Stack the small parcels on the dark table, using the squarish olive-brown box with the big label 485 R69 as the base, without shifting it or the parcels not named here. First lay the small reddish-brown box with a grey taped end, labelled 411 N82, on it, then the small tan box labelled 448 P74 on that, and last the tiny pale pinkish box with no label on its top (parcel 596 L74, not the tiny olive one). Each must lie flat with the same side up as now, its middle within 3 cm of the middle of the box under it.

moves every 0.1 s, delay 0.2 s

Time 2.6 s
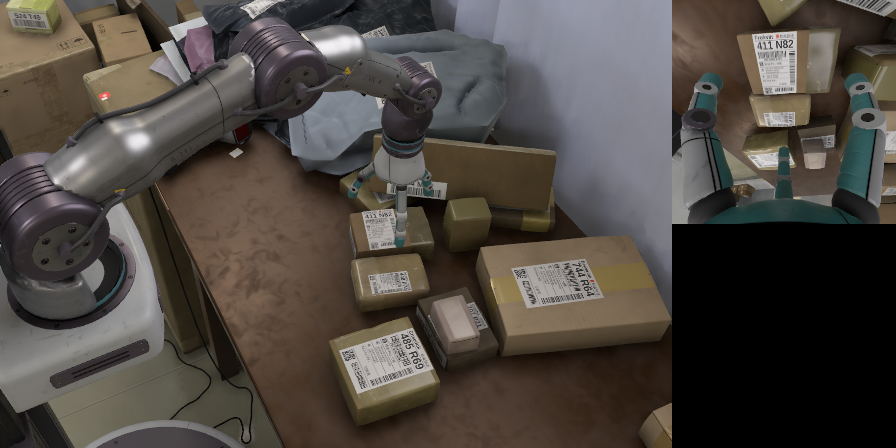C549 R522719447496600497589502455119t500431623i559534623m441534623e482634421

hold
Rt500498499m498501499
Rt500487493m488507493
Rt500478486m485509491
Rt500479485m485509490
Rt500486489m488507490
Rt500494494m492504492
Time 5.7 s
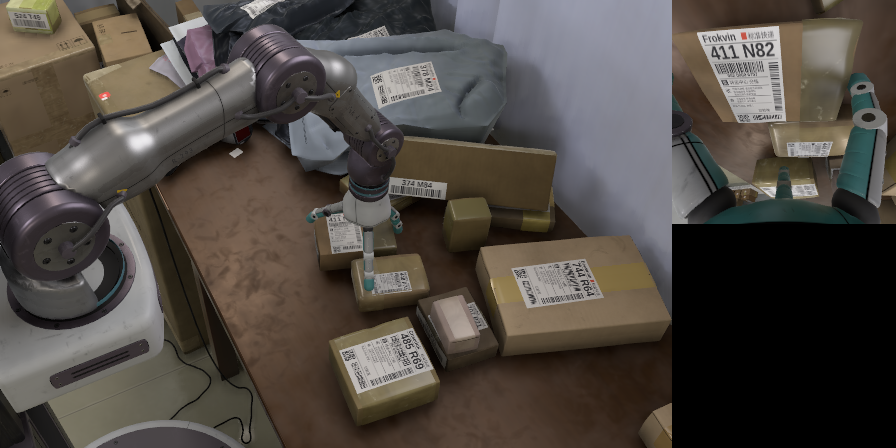C549 R509738443496600497589502454119t500406606i560535623m419547607e481638424

R500492507500513499500
R502492509501516499500
R501495509501518498500
R501498509501517498500
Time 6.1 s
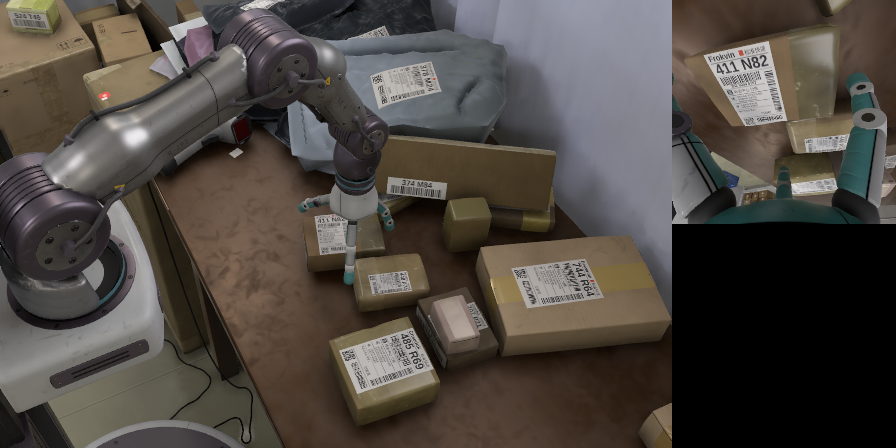C549 R506735446497600498581501441119t500406606i560535623m418547607e479633425

R501502507501514499500
R500507505501510499500
R500513502501505499500
R500516500
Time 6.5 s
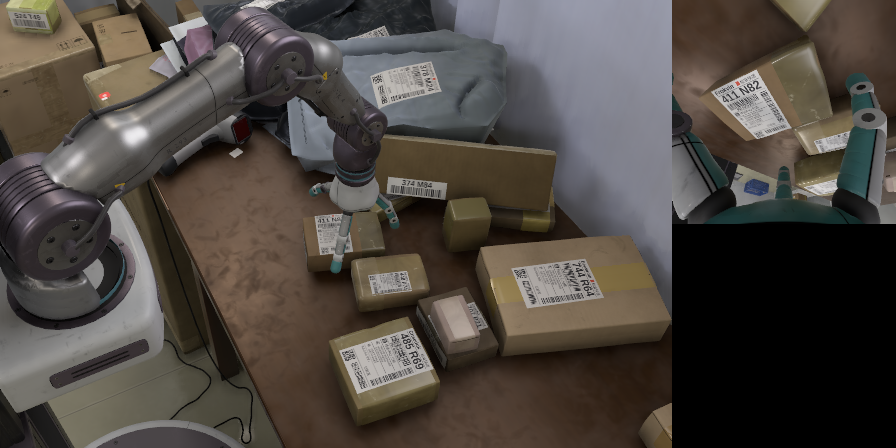C549 R507735450499600499565500424119t500406606i560535623m418547607e478634427

R499511499
hold
hold
hold
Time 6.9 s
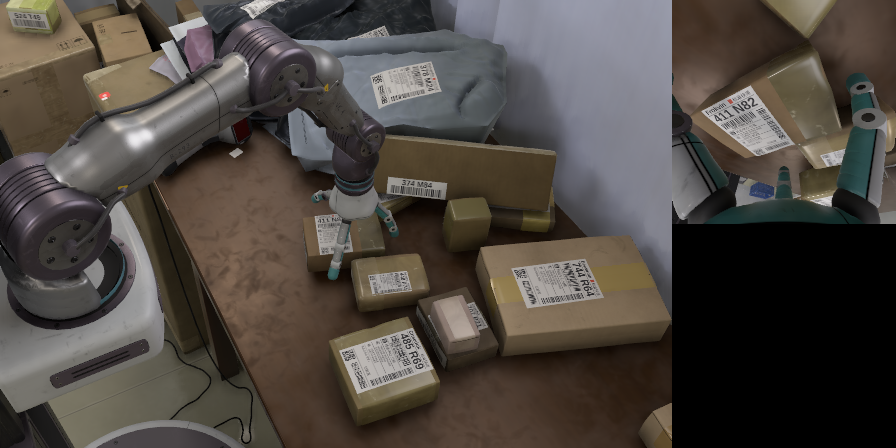C549 R507741450500600500563500422119t500406606i560535623m418547607e478639428

Rt500508507m502499502
R500499499t500520515m509495509
Rt500522515m511494510
Rt500516510m509495508
Rt500508504m507496505
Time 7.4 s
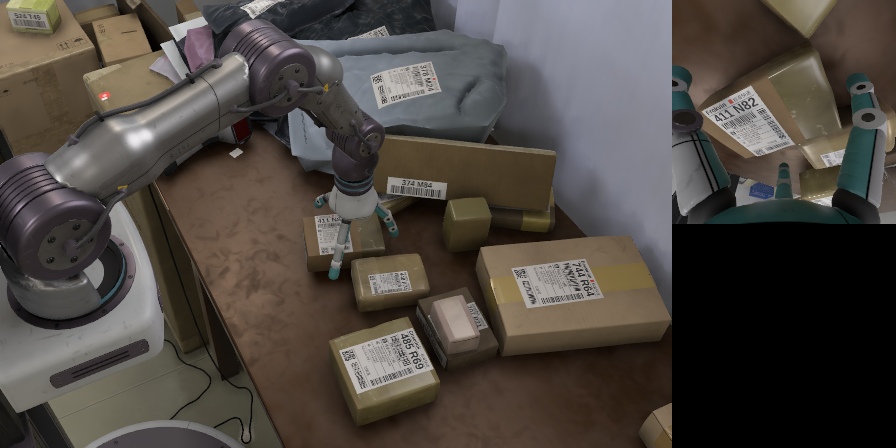C549 R507740450500600500563500422119t500418616i560535623m424544613e478639428

Rt500504501m505497503
Rt500503501m504498502
Rt500503501m505497502
Rm506496503
Rm507496502
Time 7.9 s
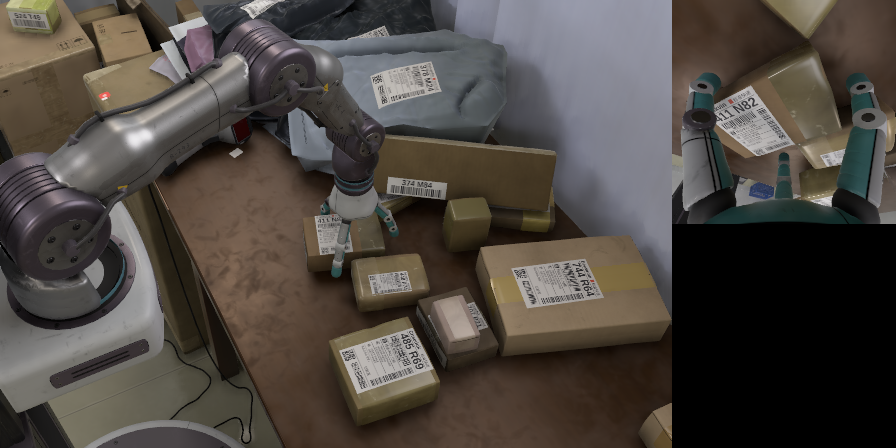C549 R507740450500600500563500422119t500431622i560535623m433539620e478638428

Rm505497502
hold
Rt500504500i495497500m506496501
Rt500511500i489494500m511494500
